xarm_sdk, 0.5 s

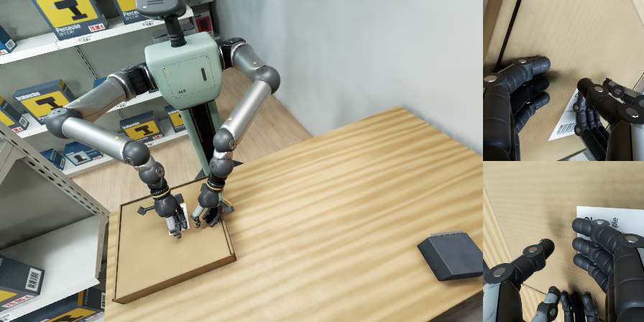R 675 -231 98, 47 -1 -88, -88 2 -47, 19, tips 0 -19 145, 23 18 146, 0 18 147, -23 18 147. L 681 -136 102, 24 -53 -82, 34 -74 58, 31, tips 0 25 145, 23 -23 147, 0 -23 146, -23 -23 147. Base. Camera 1085 -46 805, -65 14 -74, 34 93 -12
right.set_servo_cartesian([675.5, -230.6, 98.1, -152.0, 0.1, -91.3])
right.set_gripper_position(130)
right.move_thumb(0.0, -19.4, 145.0)
right.move_index(23.0, 18.3, 146.3)
right.move_middle(0.0, 17.5, 146.7)
right.move_ring(-23.0, 17.9, 146.5)
left.set_servo_cartesian([681.1, -136.2, 102.1, 144.8, 0.1, 24.5])
left.set_gripper_position(206)
left.move_thumb(0.0, 24.8, 145.2)
left.move_index(23.0, -22.8, 146.6)
left.move_middle(0.0, -23.4, 146.4)
left.move_ring(-23.0, -22.8, 147.1)
base.move(0.0, 0.0, 0.0)

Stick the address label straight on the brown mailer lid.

right.set_servo_cartesian([666.9, -219.6, 95.8, -152.0, 0.1, -91.3])
right.set_gripper_position(138)
right.move_thumb(0.0, -19.6, 144.9)
right.move_index(23.0, 19.4, 147.6)
right.move_middle(0.0, 18.9, 146.9)
right.move_ring(-23.0, 19.4, 147.6)
left.set_servo_cartesian([681.2, -135.9, 98.7, 144.8, 0.3, 24.5])
left.set_gripper_position(221)
left.move_thumb(0.0, 24.8, 145.3)
left.move_index(23.0, -28.6, 147.9)
left.move_middle(0.0, -25.1, 147.3)
left.move_ring(-23.0, -23.9, 146.6)
base.move(0.0, 0.2, 0.0)
